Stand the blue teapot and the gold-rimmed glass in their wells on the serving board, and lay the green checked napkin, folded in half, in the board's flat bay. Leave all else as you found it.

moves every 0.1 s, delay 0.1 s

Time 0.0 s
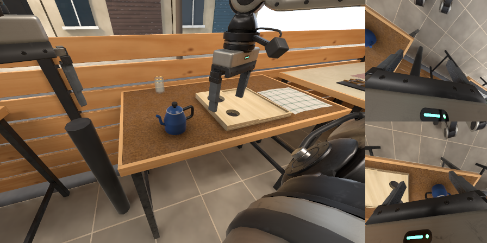C535 R529546333500600500424500435110e592491296 L442532297500600500424500435110e412489232 E459536

hold
R500498500 L500498500
R500492500e500492500 L500492500e500492500
R500484500e500484500 L500485500e500484500
R500478500e500479500 L500479500e500479500
R500475500e499478499 L500474500e501478500
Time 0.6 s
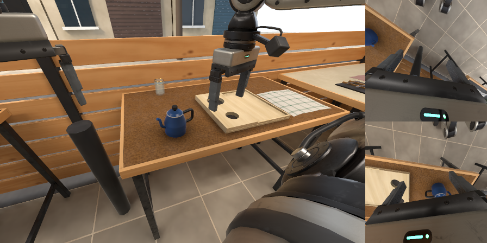C535 R529545333500600500424500435110e591492296 L441532297500600500424500435110e412490232 E459536

R500477500e500479499 L501476500e501479500
R500479500e500480500 L501479500e501480500
R500480500e500480500 L500481500e500480500
R500480500e500480500 L499480500e500480500
R500481500e500480500 L499480500e500480500
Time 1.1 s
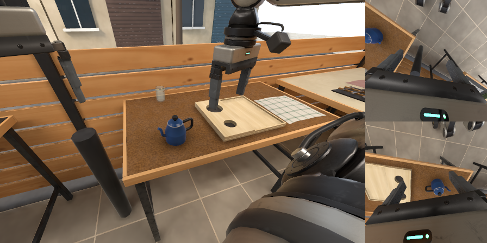C535 R529544333500600500424500435110e591492296 L442531297500600500424500435110e412489232 E459536

R500481500e500480500 L500480500e500480500
R500481500e500480500 L500481500e500480500
R500484500e501482501 L500485500e498482500
R500491500e501486502 L500491500e498486500
hold
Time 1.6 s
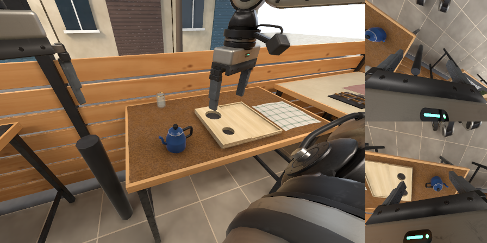C535 R529545333500600500424500435110e591492296 L441532297500600500424500435110e412489232 E459536

hold
hold
hold
hold
B500500499
B500500494
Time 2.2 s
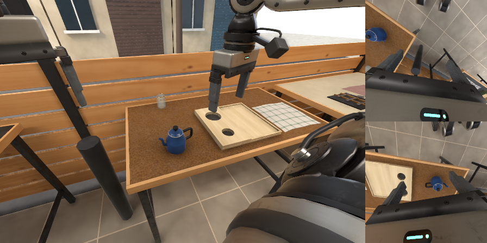C535 R529546333500600500424500435110e592491296 L441532297500600500424500435110e412489232 E459536

B501500488
B501500481
B501500475
L501500500 B502500469
R501500500 B502500463
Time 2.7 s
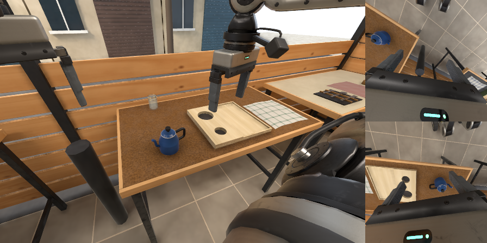C535 R529546333500600500424500435110e591491297 L442532297500600500424500435110e412489231 E459536

B502500458
B502500453
B503500447
L500500501 B503500442
R501500500 B504500438
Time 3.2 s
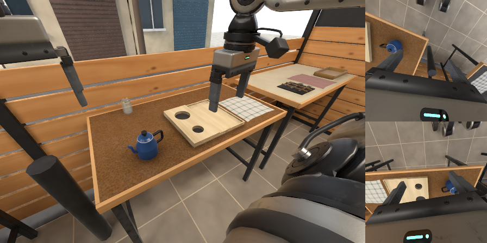C535 R530546333500600500424500435110e590491298 L442532297500600500424500435110e412489230 E459536

B504500434
B504499430
B503499427
L501500500 B504500424
B504500421
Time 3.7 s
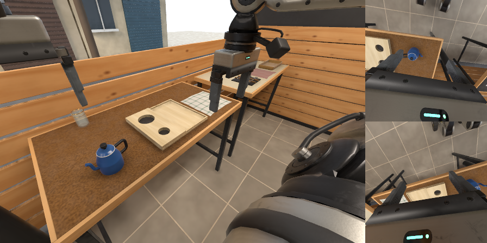C536 R530546333500600500424500435110e590491298 L442532297500600500424500435110e412489229 E459536

B504500419
B504500418
B505500417
B505499417
B504499417
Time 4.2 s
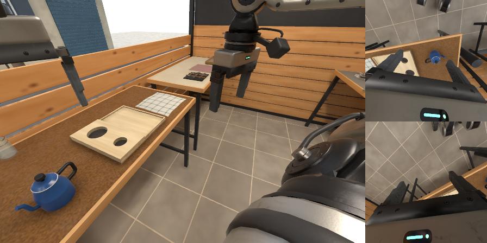C535 R530546333500600500424500435110e590491299 L442532297500600500424500435110e412489229 E459536

B504500417
B504500418
B504500420
B504499422
B504500424
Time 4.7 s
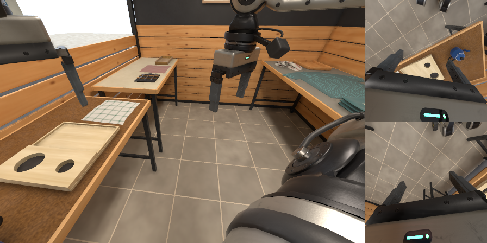C536 R530546333500600500424500435110e590491298 L442532297500600500424500435110e412489229 E459536

B504500427
B504500430
B504500434
B503500438
B503499443
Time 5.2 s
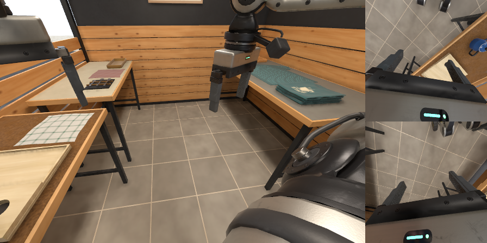C536 R530546333500600500424500435110e590491298 L442532297500600500424500435110e412489230 E459536

B503499447
B503500452
R499500500 B502500458
L499500499 B502500464
B501500470
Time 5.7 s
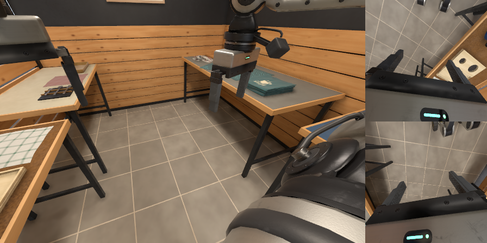C535 R530546333500600500424500435110e591491297 L442532297500600500424500435110e412489231 E459536

B501500475
B501500481
B501500488
R499500500 L499500500 B501500495
B503500499
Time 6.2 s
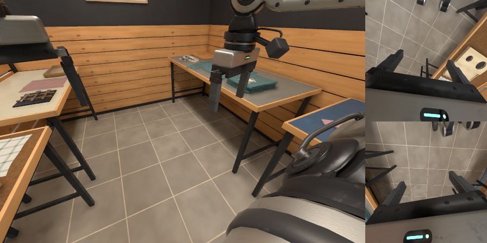C536 R530546333500600500424500435110e592491296 L442533297500600500424500435110e412489232 E459536

B510500500
B520500500
B529500500
B538500500
B545500500
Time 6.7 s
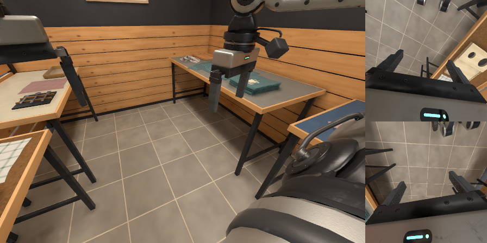C535 R529546333500600500424500435110e593491295 L441532297500600500424500435110e413489230 E459536

B552500500
B557500500
B562500500
B565500500
B567500500
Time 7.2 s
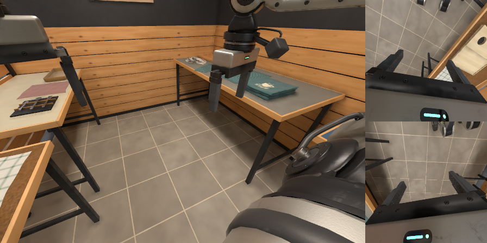C535 R529546333500600500424500435110e594491294 L441532297500600500424500435110e414489229 E459536

L500500500 B568500500
B567500501
B565500501
B562500500
B557500500
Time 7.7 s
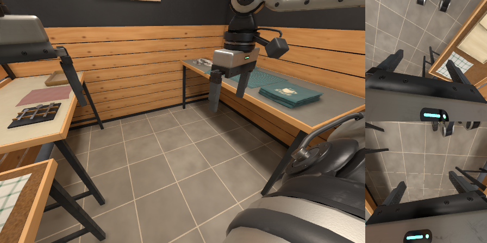C536 R529546333500600500424500435110e594491294 L442532297500600500424500435110e414489229 E459536

B551500500
B545500500
B538500500
B529500500
B520500500
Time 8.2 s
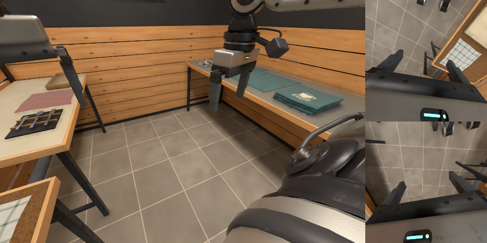C536 R530546333500600500424500435110e593491295 L442533297500600500424500435110e413489230 E459536

B511500500
B503500502
B501500507
B503500515
B505500524
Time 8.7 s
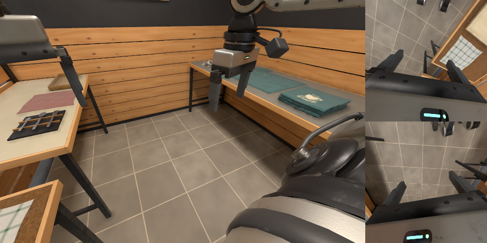C535 R529546333500600500424500435110e592491296 L442532297500600500424500435110e412489233 E459536

R498501501 B507501532
R499500500 L499500499 B509501540
B510500547
B511500553
R500500500 B513501559
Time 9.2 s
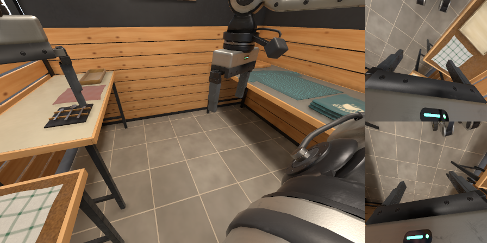C535 R529546333500600500424500435110e593491294 L441532297500600500424500435110e412489233 E459536

R499500500 B514501565
B514501570
B515501574
L500500499 B516501577
R499500500 B516501579
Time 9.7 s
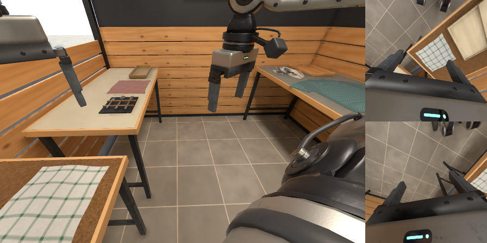C535 R529546333500600500424500435110e594491293 L441532297500600500424500435110e413489234 E459536

B516501580
B517501581
B517501580
B516501579
B515502576
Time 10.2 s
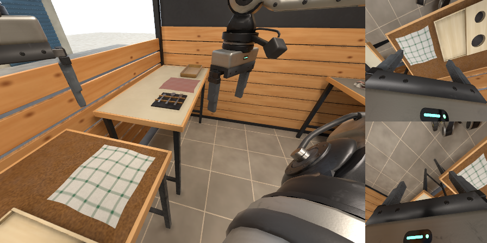C536 R529546333500600500424500435110e594491293 L441533296500600500424500435110e413489234 E459536

B515501573
B515501569
B514501565
B512501559
B510500553
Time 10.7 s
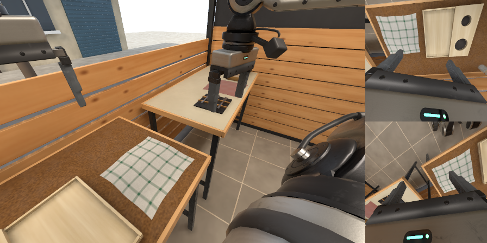C536 R529546333500600500424500435110e593491294 L441533296500600500424500435110e412489233 E459536

B509500546
R501500500 B508500538
B507500530
L501500500 B505500523
R501500500 B503500515
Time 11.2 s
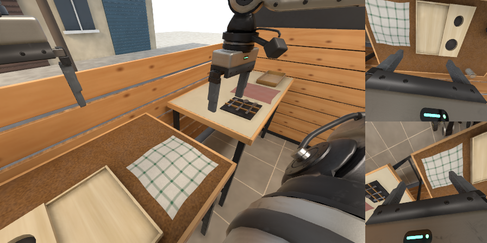C535 R529546333500600500424500435110e592491296 L441533296500600500424500435110e412489232 E459536

R502500500 L501499501
hold
L501500500
hold
hold
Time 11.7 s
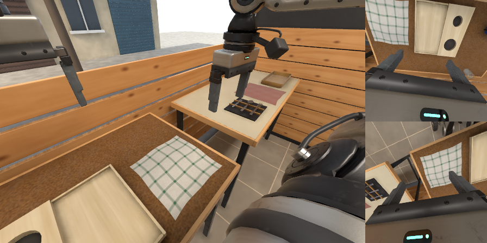C535 R529546333500600500424500435110e592491296 L442532297500600500424500435110e412489232 E459536

hold
E501500
E515505
E543514
E578525
E608535
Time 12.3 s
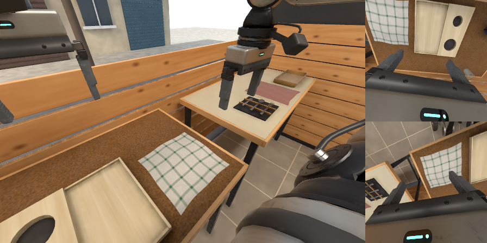C537 R540545330500600500418500443110e598490287 L449532302500600500418500443110e413488241 E465538

E625540
E627541
E613536
E585527
hold
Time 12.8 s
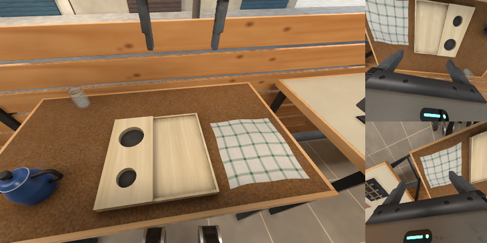C549 R593541287500600500400500503110e615486218 L504527320500600500400500503110e438483292 E502549

hold
hold
hold
hold
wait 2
L492504505500496500500
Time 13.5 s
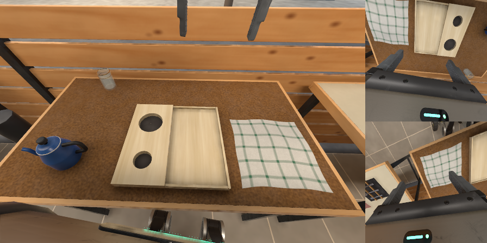C551 R600540277500600500401500515110e613485206 L514526319500600500401500515110e446483299 E509552

L483509511500492500500
L473514518500488500500
L466517521500485500500
L462518521500484500500e469507501
L460519520500483500500e468507498
